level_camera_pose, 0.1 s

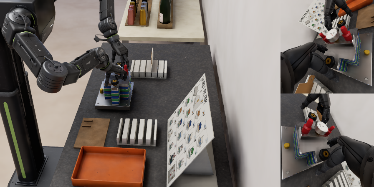R -131 926 1486, 0 100 1, 80 -1 60, 81, tips 13 -11 103, 20 89 104, 5 90 105, -8 34 55, -18 33 50. L -118 925 1653, 0 100 0, -68 0 73, 81, tips 12 11 103, 20 -89 104, 5 -90 105, -8 -34 55, -18 -33 50. Base. Camera 1882, -1 56 83, 100 1 0
R467731622500600501580499560081t500500500i500500500m500500500r500500500l500500500 L470731663500600500432500573081t500500500i500500500m500500500r500500500l500500500 B500500500

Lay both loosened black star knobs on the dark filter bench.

Rt500499499i500501500m500499500r500500499 Li500501500l500500499
